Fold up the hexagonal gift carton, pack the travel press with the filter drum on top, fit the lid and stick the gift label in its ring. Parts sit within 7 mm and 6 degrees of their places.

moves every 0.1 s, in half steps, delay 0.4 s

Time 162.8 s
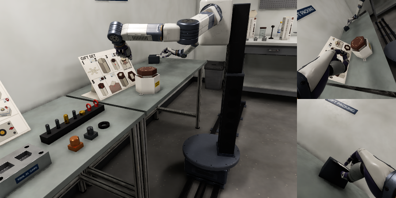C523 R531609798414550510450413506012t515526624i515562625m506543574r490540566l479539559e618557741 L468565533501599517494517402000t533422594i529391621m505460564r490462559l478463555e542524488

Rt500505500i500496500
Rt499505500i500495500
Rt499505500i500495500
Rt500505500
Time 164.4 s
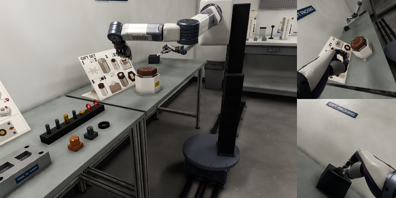C523 R530599793414550506450413503000t515537624i518548625m506544570r490540562l479539556e625549745 L468565533501599517494517402000t533422594i529391621m505460564r490462559l478463555e542524488

R482484398500474500500
R481486400500472500500t502508498m500501498l500501499
R479486399500472500500
R479484399497474501500r499501499
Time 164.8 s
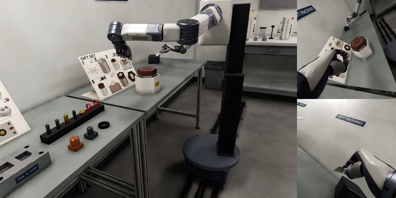C523 R526595771414550491450414494000t515538624i517549625m506544566r490540559l479540553e630540748 L468565533501599517494517402000t533422594i529391621m505460564r490462559l478463555e542524488

R478482397497474501500
R478484397500472500500
R478486397500472500500
R480486397500474500500
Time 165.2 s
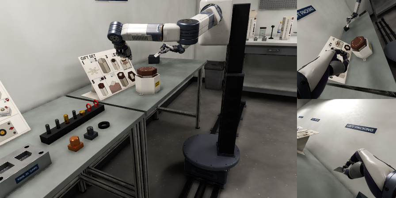C523 R522592749418550474452414484000t515537624i517548624m506545564r491541558l479541552e630537749 L468565533501599517494517402000t533422594i529391621m505460564r490462559l478463555e542524488

R479486395500474500500
R480484397500474500500
R481484400498474499500i500497499r500501500
R481488400498474499500
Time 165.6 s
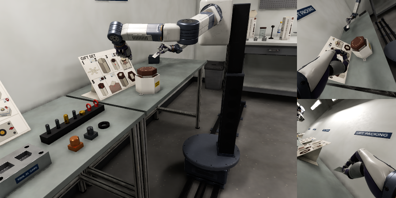C523 R518589725424550458456413476000t515537625i517548624m506545564r490541558l479541552e628538749 L468565533501599517494517402000t533422594i529391621m505460564r490462559l478463555e542524488

R479488399500474500500
R479486399500472500500
R479484401500474500500
R478484397500474500500
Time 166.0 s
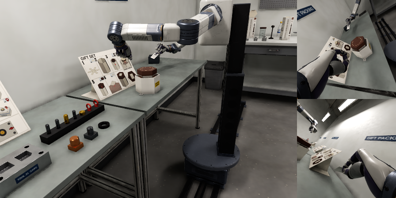C523 R514585703433550445462413468000t515537625i517548625m506545564r490542558l479541552e624543748 L468565533501599517494517402000t533422594i529391621m505460564r490462559l478463555e542524488

R480486397500474500500t503509497
R483484396500474500500
R483482396500474500500
R480484397501474498500
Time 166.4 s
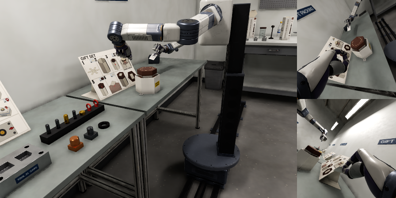C523 R509583680445550433469413461000t515538624i517549625m506545564r490542558l479541552e615550746 L468565533501599517494517402000t533422594i529391621m505460564r490462559l478463555e542524488

R477484394500474500500 L503502503
R474486397500474500500 L515508513
R472488395500474500500 L527516527500498500500
R475490394500474500500 L542524545500496500500
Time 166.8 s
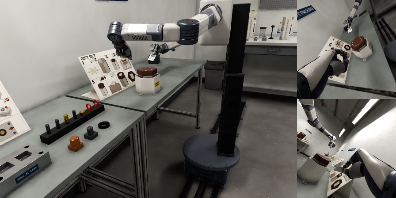C523 R506579657460550423477413456000t515538624i517549625m506545564r490542558l479541552e600556741 L468565533501599517494517402000t533422594i529391621m505460564r490462559l478463555e542524488

R477496394500474500500 L553528557500494500500
R476500396500476500500 L559530560502494501500
R478500397500476500500 L559532559502494501500
R478500397500476500500 L555532559503494499500
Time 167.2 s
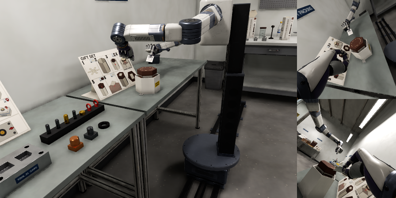C523 R501577634476550417486413452000t515538624i517549625m506545564r490542558l479541552e581560733 L472568537501599517495517402000t533422594i529391621m505460564r490462559l478463555e544524487

R477500407500480500500 L548528555503494499500
R481500427502484501500 L535522541500496500500
R489500448502488501500 L525514527500498500500
R495500475500494500500 L512506514
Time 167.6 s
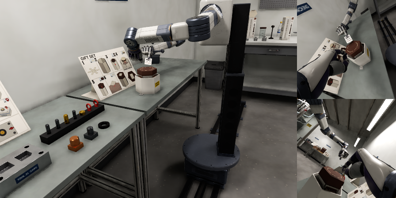C523 R496576611492550413495413451000t515538624i517549625m506545564r490542558l479541552e562561718 L485574550500599517500517401000t533422594i529391621m505460564r490462559l478463555e552521483

L503500505
R499500502500500500500
hold
R498500499503500499500 L499500502
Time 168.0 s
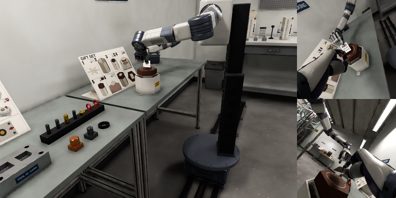C523 R494576596502550413501413450000t515538624i517549625m506545564r490542558l479541552e550560703 L491579558500599517502517401000t533422594i529391621m505460564r490462559l478463555e555520481

R499504496507506490500 L498504506
R500506494514512481500 L498506512
R499508496517512480500 L498508514
R499508497516512482500 L498508514
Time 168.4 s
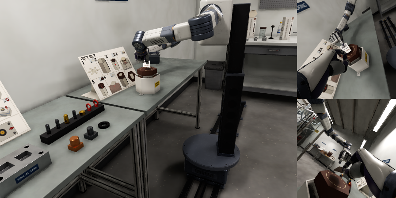C523 R493576597502550413501413450000t515538624i517549625m506545564r490542558l479541552e549560701 L491579558500598517502517402000t533422594i529391621m505460564r490462559l478463555e555520481

R501512498510508488500 L496510513
R499514502506502495500 L496510513
R499518504509500499500 L498508514
R499516504515500500500 L498508512
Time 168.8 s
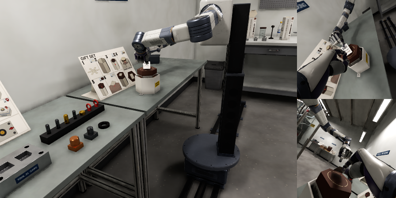C523 R493578596503558419487420442000t515538624i517549625m506545564r490542558l479541552e549557704 L491580560500598517502517402000t533422594i529391621m505460564r490462559l478463555e553521482

R501514504518500502500 L498508512
R501512503518500502500 L500508515
R500508500518500502500 L500508513
R501506498518500502500 L499508510
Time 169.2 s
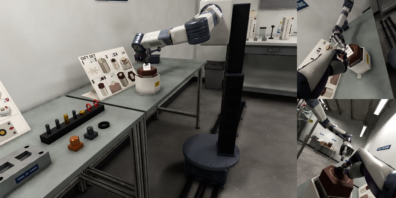C523 R493582596503564423482424437000t515538624i517549625m506545564r490542558l479541552e548555706 L490582563500598517502517402000t533422594i529391621m505460564r490462559l478463555e551523483

R500504500 L498504506
R499504502
R499502502501500498500
hold
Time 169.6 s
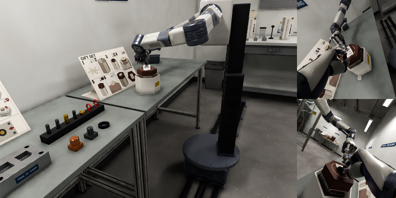C523 R493584597503574432483434427000t515538624i517549625m506545564r490542558l479541552e545548707 L490584566500598517502517402000t533422594i529391621m505460564r490462559l478463555e550525484

hold
L499502502
L501506511
R501500503 L502512520
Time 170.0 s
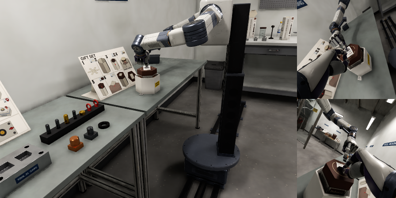C523 R493585597503576435483436425000t515538624i517549625m506545564r490542558l479541552e543545707 L490584567500598517502517402000t533422594i529391621m505460564r490462559l478463555e549526484

L500514525
R499500502 L500516525
L500518525
L499520523
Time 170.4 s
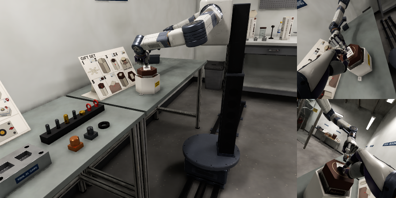C523 R493585597503576435483436425000t515538624i517549625m506545564r490542558l479541552e543545707 L490585568500598517502517402000t533422594i529391621m505460564r490462559l478463555e549526485

L499518516
R499500502 L500516506
L500516500
L501516498
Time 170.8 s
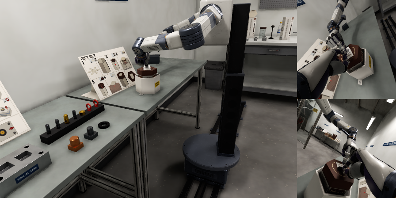C523 R493585597503576435483436425000t515538624i517549625m506545564r490542558l479541552e543545708 L490588573500598517502517402000t533422594i529391621m505460564r490462559l478463555e546529487

L501514498
L500512500i500502501
hold
hold
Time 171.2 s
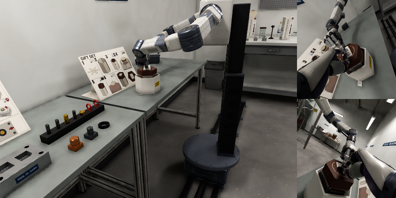C523 R493585597503576435483436425000t515538624i517549625m506545564r490542558l479541552e543545708 L490591575500598518502518402000t533422594i529388620m505460564r490462559l478463555e545531488

Rt502506498i500497499 Li500503502
Rt501502500i500499500
Rt500499500i500501500 Li500504502
Rt500497500i499503501 Li500505503
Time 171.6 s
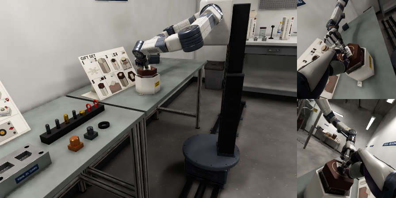C523 R493585597503576435483436425000t515538624i517549625m506545564r490542558l479541552e543545708 L490591575500598519502519402000t533422594i529387620m505460564r490462559l478463555e545532488

Rt500494500i499504501 Li499506503
Rt501492500i499510501m500499504r500498503l500498502
Rt501492500i499507500m500500506r500497504l501497503 Li499504501
Rt501492500i499508500m500500506r500499506l500499505
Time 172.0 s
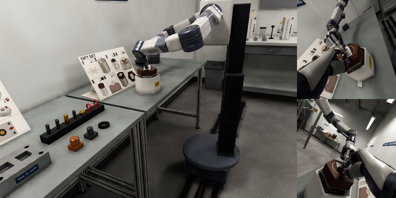C523 R493585597503576435483436425000t515538624i517550625m506545564r490542558l479541552e543545708 L490591575500598520502520402000t533422594i529388620m505460564r490462559l478463555e545532488

Rm500500506l500500504
Rt501493501i500503499r500501503 Li499506502
Rt501493501i500500499m500499503r500500502l500500502 Li499508503
R498500506r500500502
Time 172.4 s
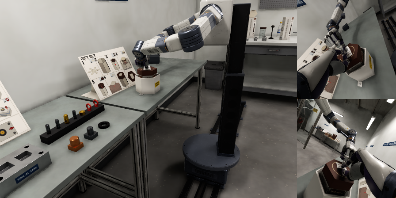C523 R493585597503576435483436425002t514533624i516555627m506544569r490540561l479539555e543545708 L490591575500598520502520402000t533422594i529388621m505460564r490462559l478463555e546532488

R498498508 Li499508503
R499496510t501493502l500500501 Li499509503
R498494512
R500492515
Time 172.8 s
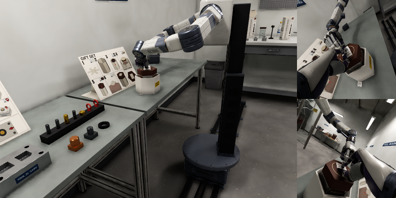C523 R493585597503576435483436425005t515531623i516559626m506544574r490540565l478539558e543545708 L490591575500598520502520402000t533422594i529388620m505460564r490462559l478463555e545532488

R500492515t501496501 Li499509503
R498492512t500503500 Li499509503
R496490513t500509499
R496486518t499510499
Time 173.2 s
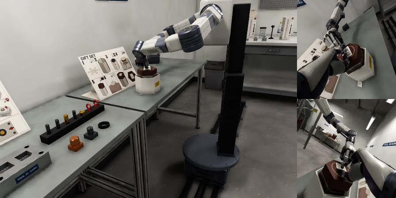C523 R493584598503576435483436425009t515527625i516559625m506543574r490540566l478539559e543545708 L490591575500598520502520402000t533422594i529389621m505460564r490462559l478463555e545532488

R497482522
R497478530 L501506498i499509503
R497474535 L501500496
R498470539 L502496492i499508503
